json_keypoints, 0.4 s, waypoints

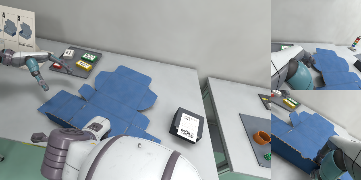R 612 -41 53, 0 0 -100, 100 6 0, 0, tips 21 42 153, 31 61 154, 6 60 152. L 726 255 127, 0 -78 -62, -100 0 -1, 110, tips 21 7 153, 30 -124 155, 6 -123 155. Base. Camera 454 -207 599, 63 23 -74, 46 -88 13
{"right": {"points": [611.8, -40.8, 172.7, 602.2, -41.6, 52.7, 622.2, -40.3, 52.8], "thumb": [20.6, 42.0, 152.9], "index": [31.0, 60.7, 154.1], "middle": [5.5, 60.1, 152.4]}, "left": {"points": [725.4, 348.8, 201.8, 660.8, 254.6, 127.0, 790.9, 254.7, 127.7], "thumb": [20.9, 7.1, 153.1], "index": [30.4, -123.7, 154.9], "middle": [5.6, -123.0, 154.7]}, "base": [0.0, 0.0, 0.000]}

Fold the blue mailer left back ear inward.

{"right": {"points": [609.2, -40.9, 172.4, 599.5, -41.7, 52.3, 619.5, -40.7, 52.4], "thumb": [20.8, 41.2, 152.9], "index": [31.1, 61.6, 154.5], "middle": [5.9, 61.0, 152.4]}, "left": {"points": [725.9, 348.6, 202.1, 661.8, 255.2, 126.8, 789.9, 254.2, 128.0], "thumb": [21.0, 5.1, 153.1], "index": [30.3, -123.6, 154.9], "middle": [5.6, -122.0, 154.7]}, "base": [0.0, -0.1, -0.001]}
